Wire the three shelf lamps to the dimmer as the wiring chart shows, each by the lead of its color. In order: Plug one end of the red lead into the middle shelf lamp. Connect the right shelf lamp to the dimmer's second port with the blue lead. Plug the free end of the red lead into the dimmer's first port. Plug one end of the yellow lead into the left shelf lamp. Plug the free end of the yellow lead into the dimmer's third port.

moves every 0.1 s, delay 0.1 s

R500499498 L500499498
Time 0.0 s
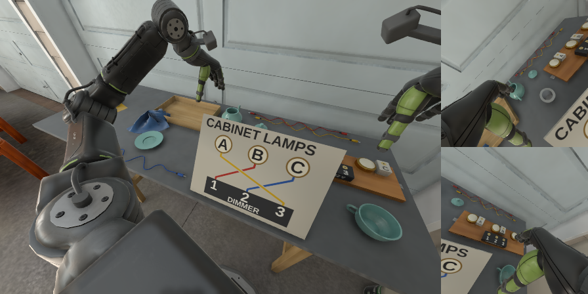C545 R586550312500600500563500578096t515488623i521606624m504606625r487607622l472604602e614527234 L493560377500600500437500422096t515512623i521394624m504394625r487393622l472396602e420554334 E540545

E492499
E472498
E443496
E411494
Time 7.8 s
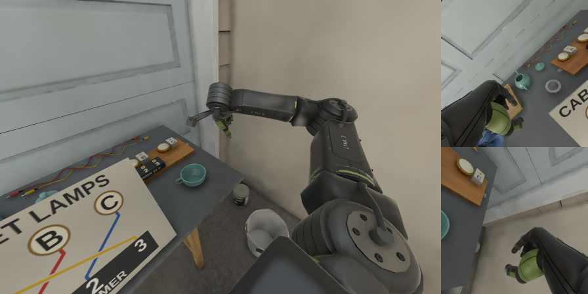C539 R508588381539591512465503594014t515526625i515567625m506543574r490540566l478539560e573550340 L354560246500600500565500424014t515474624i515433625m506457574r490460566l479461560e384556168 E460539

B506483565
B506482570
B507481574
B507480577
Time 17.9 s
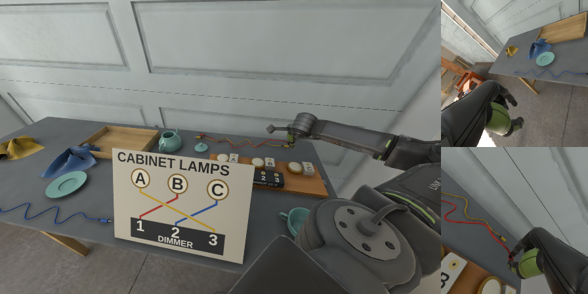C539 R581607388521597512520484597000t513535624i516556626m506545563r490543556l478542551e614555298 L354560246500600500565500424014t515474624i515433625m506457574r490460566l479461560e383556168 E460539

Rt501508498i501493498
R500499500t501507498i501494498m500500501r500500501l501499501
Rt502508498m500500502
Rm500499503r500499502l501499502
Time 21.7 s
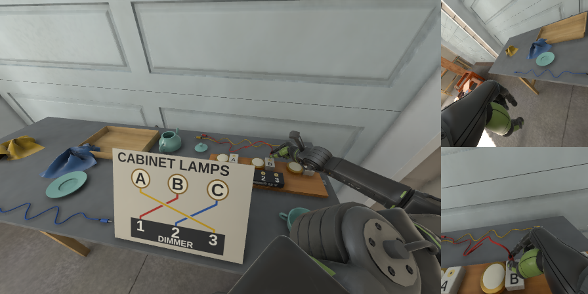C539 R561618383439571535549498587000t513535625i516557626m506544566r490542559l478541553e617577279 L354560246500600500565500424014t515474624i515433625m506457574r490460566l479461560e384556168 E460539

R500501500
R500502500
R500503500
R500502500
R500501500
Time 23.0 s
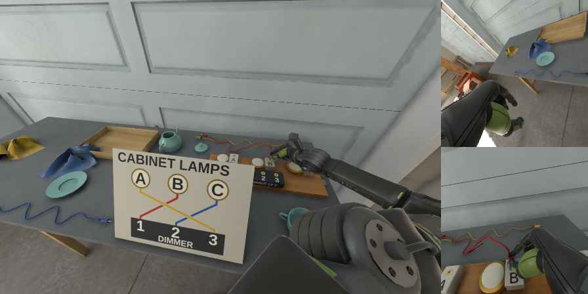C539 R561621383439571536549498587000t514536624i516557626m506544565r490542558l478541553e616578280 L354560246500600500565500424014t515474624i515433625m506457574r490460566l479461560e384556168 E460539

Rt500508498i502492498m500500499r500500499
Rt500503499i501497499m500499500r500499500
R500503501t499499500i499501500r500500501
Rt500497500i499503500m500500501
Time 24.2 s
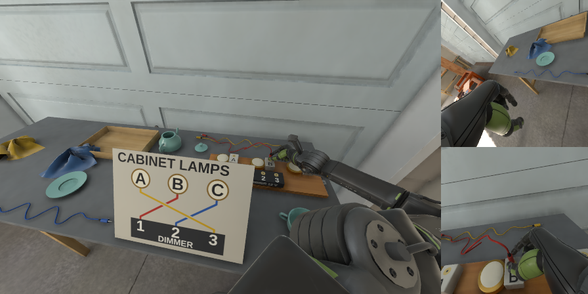C539 R561622383439571535549498587006t515532624i515562625m507543570r490541562l478540555e616578280 L354560246500600500565500424014t515474624i515433625m506457574r490460566l479461560e384556168 E460539

R499497500t500498500r500500502
R499494500m500501502r500500502l501500502
R498491499r500500502
R498489499
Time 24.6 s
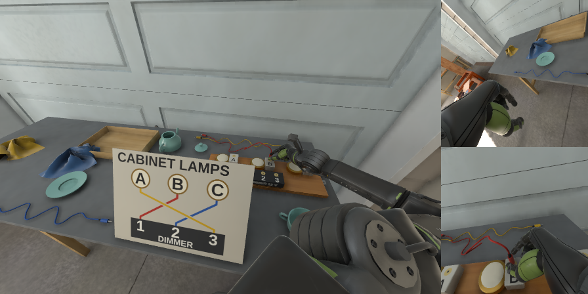C539 R561621383439571535549498587009t515530624i515564626m507544574r490541564l478540558e616577280 L354560246500600500565500424014t515474624i515433625m506457574r490460566l479461560e384556168 E460539

R499489500r500499501l500500501
Rr500499501
Rl500499501
R500499500
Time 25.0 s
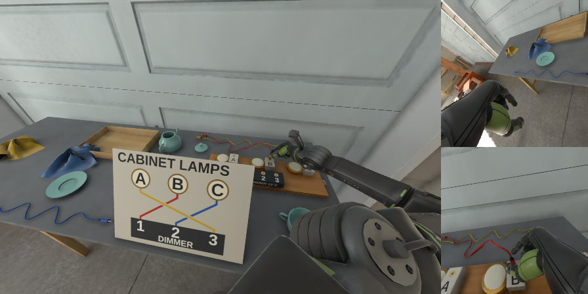C539 R560617383439571535549498587010t515529624i515564626m507544574r490540566l478539559e617576280 L354560246500600500565500424014t515474624i515433625m506457574r490460566l479461560e384556168 E460539

hold
Rt500501500i500498500
R499499501t501506499i501494499m500500499
R499498502t500505500i500495500m499500500
Rt500504500i500495500
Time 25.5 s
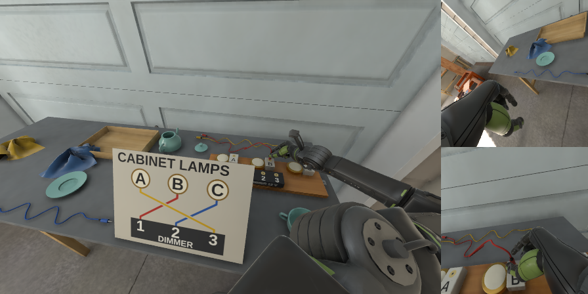C539 R560617383439571535549498587005t515533624i516560625m507544574r490540566l478539559e617576280 L354560246500600500565500424014t515474624i515433625m506457574r490460566l479461560e384556168 E460539

Rt499503500i500496500
Rt499500500i500499500
Rt500505498i501494498m500500499r500500499
Rt500503500i500499500m501500500r500500501
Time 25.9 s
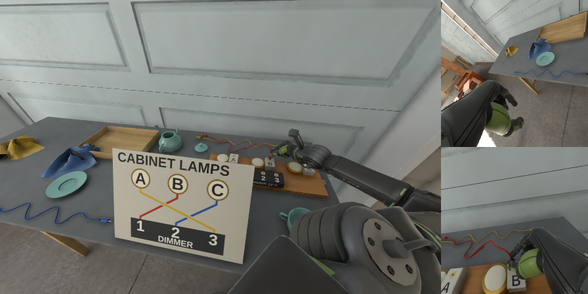C539 R560617384439571535549498587000t515535624i516557625m506544574r490540566l478539559e617576280 L354560246500600500565500424014t515474624i515433625m506457574r490460566l479461560e384556168 E460539

Rt501505499i501495499m500500499r500500499
Rt502511497i502489496m500500497r500500497l501501498
Rt502516494i503483493
Ri503485494m500500497r500500497l501501497
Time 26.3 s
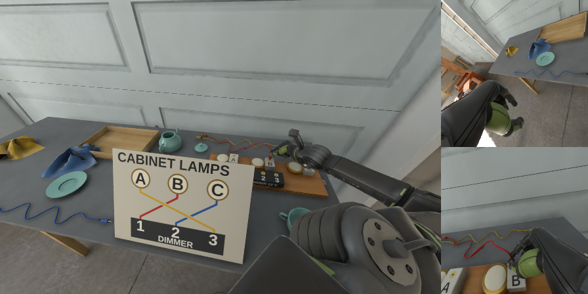C539 R560617384439571535549498587000t515538624i517554625m506544572r490540564l479540558e617576280 L354560246500600500565500424014t515474624i515433625m506457574r490460566l479461560e384556168 E460539

Rt502514495m500500497r500500497
Rm500500497l500500498
R500500500i501487494m500500497r500500497l500500498
R501502500t501513496i500487495m500500497l500500498
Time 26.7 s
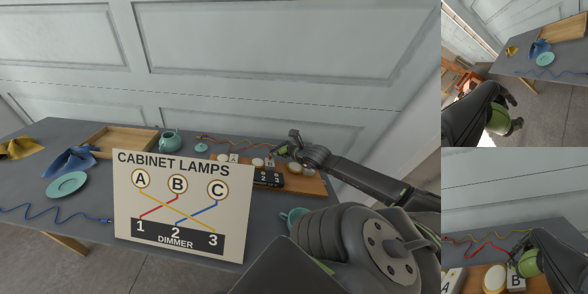C539 R560617384439571535549499587000t516538624i519554625m506544568r490540561l479540555e617576280 L354560246500600500565500424014t515474624i515433625m506457574r490460566l479461560e384556168 E460539

R502504499i500488495m500500497r500501497l500501498
R502508499t500512496m500500497l500501498
R502511499t500511496i501489496m500500497l500501498
R502513500t500510497i501490497m500501498r499501499l500501498
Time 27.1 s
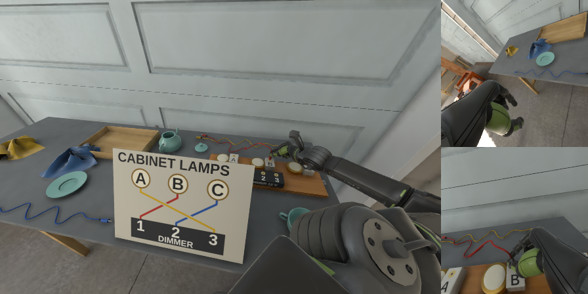C539 R561618384439571536549498587000t516538624i517554625m506544564r490541557l478541552e617576280 L354560246500600500565500424014t515474624i515433625m506457574r490460566l479461560e384556168 E460539

R502515500t500509497i501491497
R501512501i501491497r500501499
R502511500t498506498i501493498r500502499
R502510499t497505498i500495498m500500501r500501500l501499501
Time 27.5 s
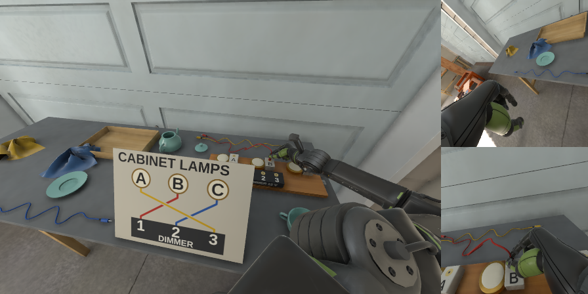C539 R561620384439570536549497587000t518537624i517554625m506545563r490542556l478542551e617577280 L354560246500600500565500424014t515474624i515433625m506457574r490460566l479461560e384556168 E460539

R503510499t497505499m500499503r500500502l501499502
Rt497504499i500496499m500499503r500499503
Rt498507498i501493498m500499503l500499502
Rt498510497i501492497m501500500r500500499l500500501
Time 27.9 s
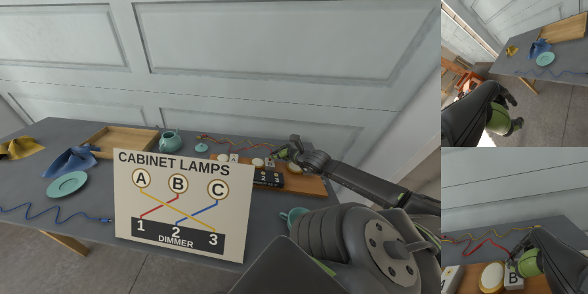C539 R561620384439570536549497587000t518537624i517554626m506544566r490542559l478541553e617577280 L354560246500600500565500424014t515474624i515433625m506457574r490460566l479461560e384556168 E460539

Rt497508498i500493498m500501498l500500499
R502509500t497507498i500495498m500501499
R502507500t497503499i500499499m500500502r500500502l500500501
R501504500t497495500i499507500m500498504
R501501500t497490500i498512500m500499507r500500505l501498506
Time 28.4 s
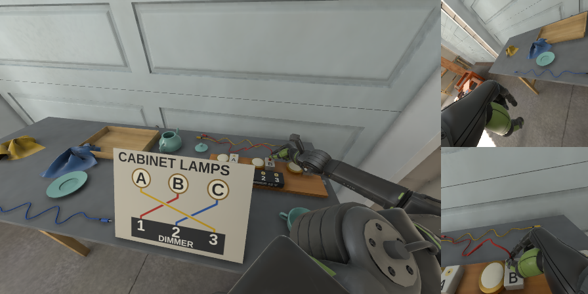C539 R562620383439571536549498587000t518536624i517556625m507544567r490542559l478541554e617577280 L354560246500600500565500424014t515474624i515433625m506457574r490460566l479461560e384556168 E460539

R501497500t497490500i498512500r500499503l500499504
R502492499t498493500m500500505r500500502l500500503e500499497
R504490497t499498500r500500502l500500502
R509486494
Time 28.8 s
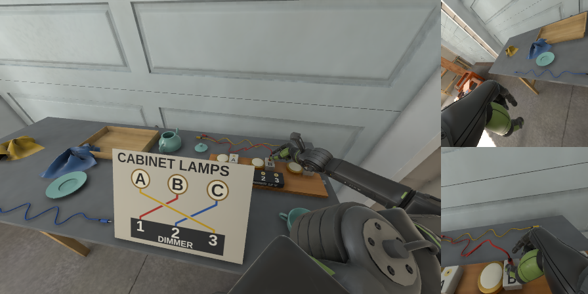C539 R563619382439571535549498587014t515526624i515567625m507543574r490541563l478540558e617576278 L354560246500600500565500424014t515474624i515433625m506457574r490460566l479461560e384556168 E460539

R513482492r500500502
R515476491
R513471491500500499500r500499501 L500501501
R501470495500498497500r500499501 L499504503499501502500
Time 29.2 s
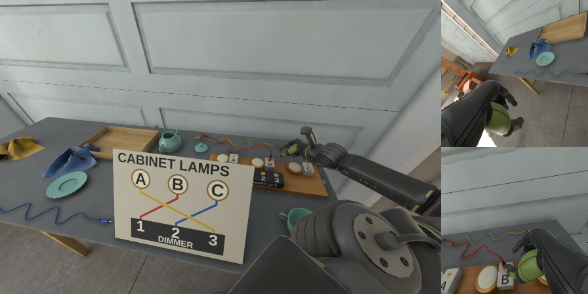C539 R569609379440572536549498587014t515526625i515568625m507543574r490541565l478539559e619568272 L354560246500600500565500424014t515474624i515433625m506457574r490460566l479461560e384556168 E460539

R485472500501496494500 L498507504499501503500
R467478506501495491500e498499524 L498510507498502504500
R453484511501494489500 L498513508497502505500
R446487513501493488500 L499515510497502506500
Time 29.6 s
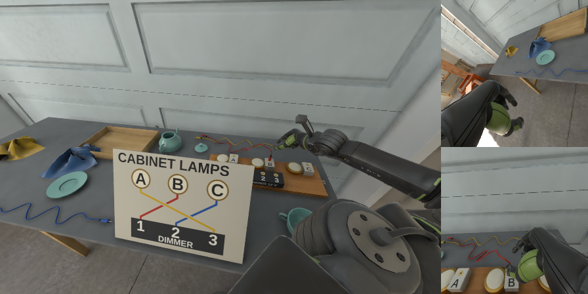C539 R556599381447578532542491590014t515526625i515568625m507543574r490540566l478539559e618565282 L353565248494600497563501422014t515474624i515433625m506457574r490460566l479461560e383557168 E460539

R446488512501493488500 L499515509497502506500
R447488511501493488500 L498514508497502506500
R447487510501493488500 L498513508498502507500
R448485506500493487500 L498515509498503507500
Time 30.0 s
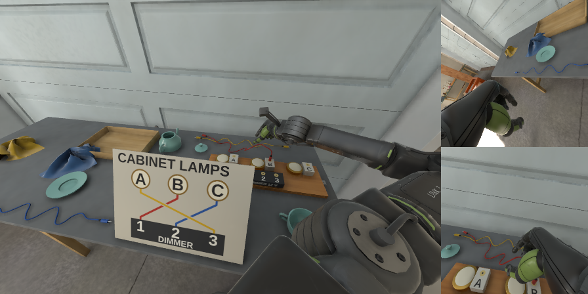C539 R534595385459586529530483594014t515526625i515568625m507543574r490540566l478539559e611560305 L353571252484599493560504420014t515474624i515433625m506457574r490460566l479461560e383559169 E460539

R449483499499492487500 L497517511497503506500
R452479490498491486500 L495519513497502506500
R455474483498491485500 L494521514497502507500
R455472479497491485500 L494522514497503507500
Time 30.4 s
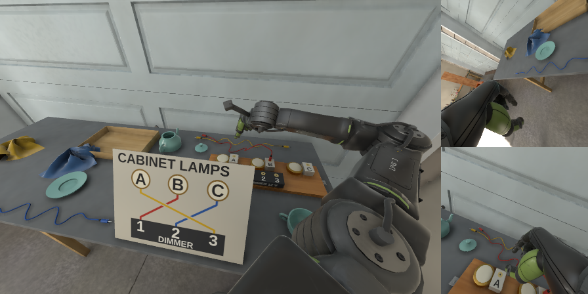C539 R514586381475594522514481597014t515526625i515568625m507543574r490540566l478539559e596555325 L350579257475596489557506418014t515474624i515433625m506457574r490460566l479461560e382562172 E460539

R456472478496491485500e454480536 L495522514497503507500
R458473478497491485500e452475531 L496520513497503507500
R462474479497492486500 L497518512498502506500
R471481483497494489500 L497513509499502505500
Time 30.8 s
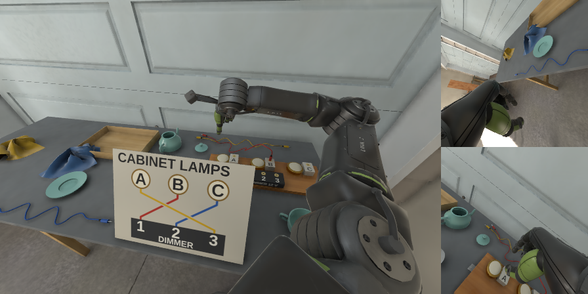C539 R496575372494599516497484599014t515526625i515568625m507543574r490540566l478539559e576545338 L348588263465593486553507415014t515474624i515433625m506457574r490460566l479461560e382565176 E460539

R481487489498495493500 L499509506499501504500
R492493495 L500503502
hold
R502499499
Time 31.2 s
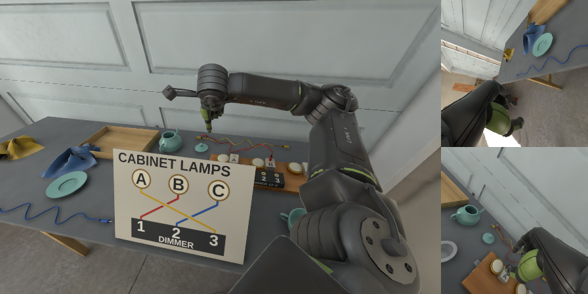C539 R491572369500599514492486599014t515526625i515568625m507543574r490540566l478539559e569542341 L347591265462591485552508415014t515474624i515433625m506457574r490460566l479461560e382566177 E460539

hold
hold
hold
hold
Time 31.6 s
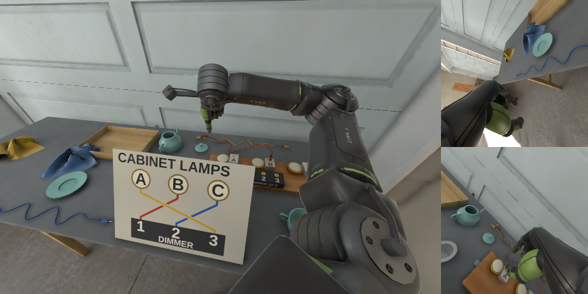C539 R491572369499599514492486599014t515526625i515568625m507543574r490540566l478539559e570542341 L347591265462591486552508415014t515474624i515433625m506457574r490460566l479461560e382566177 E460539

L500499499
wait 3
R500497499 L500497499
R500491499e499492500 L501491499e500491501
R501483499e499483500 L501483500e500483501
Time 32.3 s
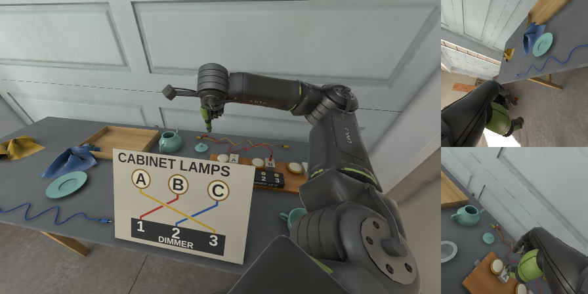C539 R491571369499599514492486599014t515526625i515568625m507543574r490540566l478539559e569542341 L347591265462591485552508415014t515474624i515433625m506457574r490460566l479461560e382566177 E460539

R501476499e499477500 L501476500e500477501
R501473500e499476500 L501472499e499476502
R501475500e499478500 L501474499e500479501
R501477499e499479500 L500477499e500479501
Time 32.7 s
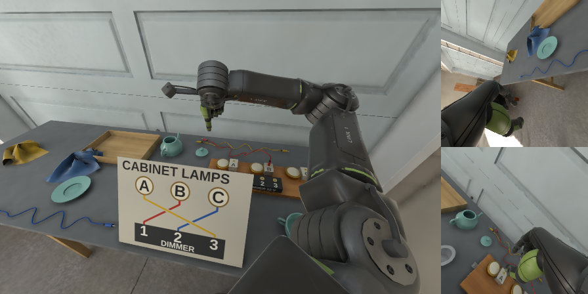C539 R491570369499599514492486599014t515526625i515568625m507543574r490540566l478539559e569541341 L347589265462591485552508415014t515474624i515433625m506457574r490460566l479461560e382566177 E460539

R501479499e499480500 L501480499e500480501
R501480499e499481500 L501480499e500481501
R501481499e499482501 L501481499e500482501
R501482499e499481501 L501482499e500481500
